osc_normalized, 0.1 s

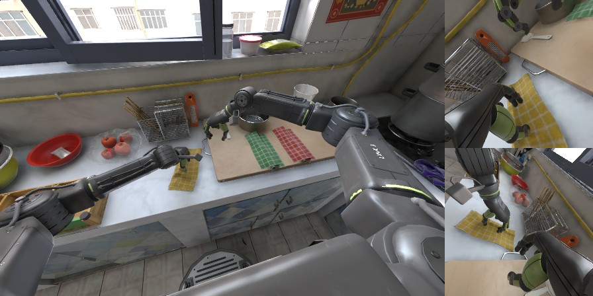R 565 -120 153, 0 1 -100, 51 86 0, 44, tips 15 17 124, 24 76 125, 6 76 125, -10 40 66, -21 39 60. L 538 39 37, 2 0 -100, -97 25 -2, 46, tips 15 -16 125, 24 -77 126, 6 -78 125, -10 -40 66, -21 -39 60. Base. Head -15 48. Camera 101 -21 609, 64 -17 -75, -26 -97 0

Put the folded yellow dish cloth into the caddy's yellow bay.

[0.000, 0.000, 0.000, 0.000, 0.000, 0.000, 0.09, 0.000, 0.000, 0.000, 0.000, 0.000, 0.000, 0.000, 0.000, 0.000, 0.000, 0.000, 0.000, 0.000, 0.000, 0.000, 0.009, -0.001, -0.012, 0.000, 0.000, 0.000, -0.02, 0.000, 0.000, 0.000, 0.000, 0.000, 0.000, 0.000, 0.000, 0.000, 0.000, 0.000, 0.000, 0.000, 0.000, 0.000, 0.000, 0.000, 0.000, 0.000, 0.000]
